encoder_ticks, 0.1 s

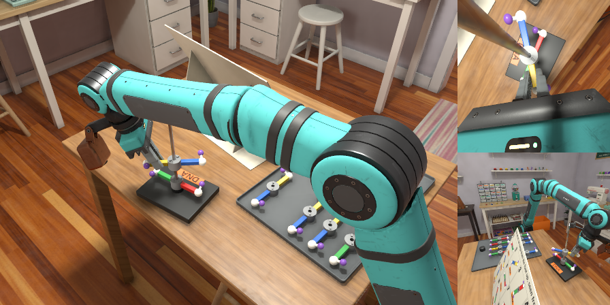R joints -22 25 78 -14 94 -39, 804 239 866, -18 -33 -93, -88 48 0, 11. Camera 107 462 1524, 64 -39 -66, -52 -86 0
1801,2336,2933,1891,3116,1608,11

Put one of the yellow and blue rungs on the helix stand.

1801,2341,2958,1893,3086,1617,0
